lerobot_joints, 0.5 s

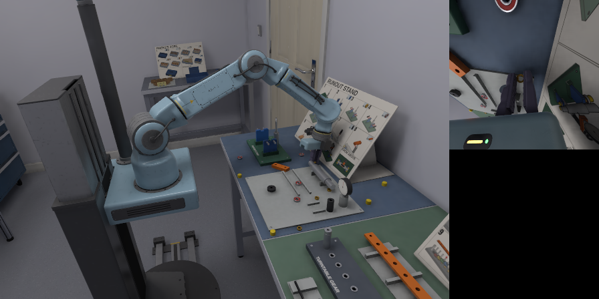R joints -15 64 -24 72 2 71 47, 656 22 17, -20 -5 -98, 96 21 -21, 13. Torso joints 537. Base. Camera 165 -891 611, 13 88 -46, 98 -19 -8
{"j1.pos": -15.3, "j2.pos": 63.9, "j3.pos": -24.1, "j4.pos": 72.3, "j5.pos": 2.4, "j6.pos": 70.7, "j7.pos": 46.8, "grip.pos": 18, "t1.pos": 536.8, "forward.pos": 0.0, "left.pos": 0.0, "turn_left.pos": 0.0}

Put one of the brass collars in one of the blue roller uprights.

{"j1.pos": -24.2, "j2.pos": 55.4, "j3.pos": -29.4, "j4.pos": 75.0, "j5.pos": -5.8, "j6.pos": 79.8, "j7.pos": 51.3, "grip.pos": 9, "t1.pos": 536.8, "forward.pos": 0.0, "left.pos": 0.0, "turn_left.pos": 0.0}
